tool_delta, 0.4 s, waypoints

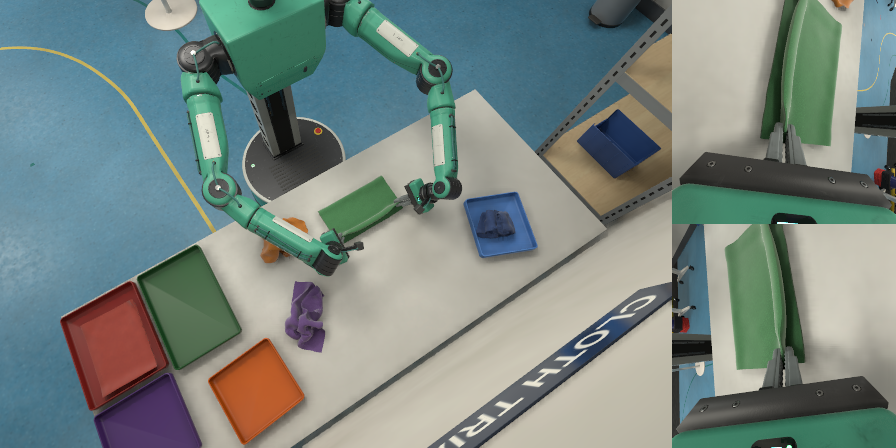R -3 1202 401, 18 77 61, 46 48 -75, 5. L 209 1201 534, -62 78 12, -46 -48 75, 5. Base. Camera 2015, -1 94 35, 100 1 0

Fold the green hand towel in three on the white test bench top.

R500500497498500499521 L499498498502500501521 B500500500
